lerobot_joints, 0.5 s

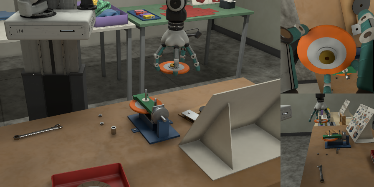R joints -74 40 95 0 44 111, 216 552 176, 0 0 -100, 80 -60 0, 117, tips 0 -68 147, 90 -30 145, 38 53 146, -38 53 146, -94 -30 144. Torso joints 861. Camera 1439 381 664, -89 3 -45, 3 100 1
{"j1.pos": -74.1, "j2.pos": 40.5, "j3.pos": 95.3, "j4.pos": 0.0, "j5.pos": 43.9, "j6.pos": 111.0, "grip.pos": 74, "thumb_x.pos": 0.0, "thumb_y.pos": -68.4, "thumb_z.pos": 146.6, "index_x.pos": 90.3, "index_y.pos": -29.7, "index_z.pos": 144.8, "middle_x.pos": 38.3, "middle_y.pos": 53.1, "middle_z.pos": 146.4, "ring_x.pos": -38.5, "ring_y.pos": 53.2, "ring_z.pos": 146.5, "little_x.pos": -93.8, "little_y.pos": -30.4, "little_z.pos": 143.6, "t1.pos": 861.1}

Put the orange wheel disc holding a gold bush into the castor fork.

{"j1.pos": -65.4, "j2.pos": 36.5, "j3.pos": 103.6, "j4.pos": 0.1, "j5.pos": 39.8, "j6.pos": 110.1, "grip.pos": 65, "thumb_x.pos": 0.0, "thumb_y.pos": -49.7, "thumb_z.pos": 145.6, "index_x.pos": 90.0, "index_y.pos": -29.7, "index_z.pos": 144.9, "middle_x.pos": 28.2, "middle_y.pos": 38.5, "middle_z.pos": 145.4, "ring_x.pos": -29.1, "ring_y.pos": 40.3, "ring_z.pos": 145.6, "little_x.pos": -93.6, "little_y.pos": -30.3, "little_z.pos": 143.7, "t1.pos": 861.2}
